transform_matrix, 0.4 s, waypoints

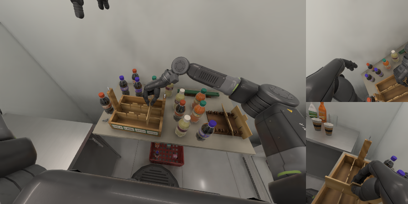R 392 66 1084, -34 9 -94, 12 99 5, 0, tips 15 39 124, 23 52 126, 6 54 125, -10 43 56, -22 42 51. L 389 200 1441, 0 0 -100, -100 0 0, 96, tips 15 12 123, 24 -105 124, 6 -106 125, -10 -40 66, -22 -39 60. Head 7 50. Camera 69 11 1483, 64 8 -77, 12 -99 0
right matrix: -0.934 0.121 -0.337 0.392 0.096 0.991 0.089 0.066 0.345 0.051 -0.937 1.084; gripper: 0.000; thumb: 0.015 0.039 0.124; index: 0.023 0.052 0.126; middle: 0.006 0.054 0.125; ring: -0.010 0.043 0.056; little: -0.022 0.042 0.051
left matrix: 0.002 -1.000 -0.005 0.389 -1.000 -0.002 -0.003 0.200 0.003 0.005 -1.000 1.441; gripper: 0.096; thumb: 0.015 0.012 0.123; index: 0.024 -0.105 0.124; middle: 0.006 -0.106 0.125; ring: -0.010 -0.040 0.066; little: -0.022 -0.039 0.060
head: 0.124 0.873

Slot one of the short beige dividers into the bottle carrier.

right matrix: -0.932 0.130 -0.338 0.393 0.102 0.990 0.099 0.069 0.348 0.058 -0.936 1.077; thumb: 0.017 0.055 0.118; index: 0.021 0.042 0.122; middle: 0.006 0.049 0.122; ring: -0.011 0.042 0.056; little: -0.021 0.041 0.052
left matrix: 0.001 -1.000 -0.005 0.389 -1.000 -0.001 -0.002 0.200 0.002 0.005 -1.000 1.441; index: 0.024 -0.106 0.124; middle: 0.005 -0.106 0.125; little: -0.021 -0.039 0.061
